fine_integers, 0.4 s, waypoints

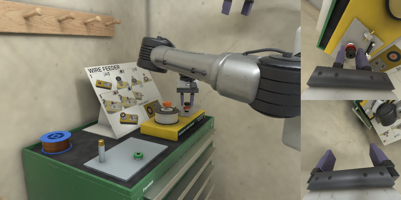R 554 -99 484, 34 -1 -94, 0 100 -1, 94. L 606 93 93, 0 0 -100, 47 88 0, 30. Base. Camera -273 628 351, 90 -36 -23, -38 -93 -1
55359,-9889,48401,-53,27934,-94,9400,60642,9314,9329,-7673,-30446,4,3026,0,0,0

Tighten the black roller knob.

55362,-9903,48386,-53,27937,-95,9400,60627,9326,9388,7601,-30460,32,3025,8,-5,1
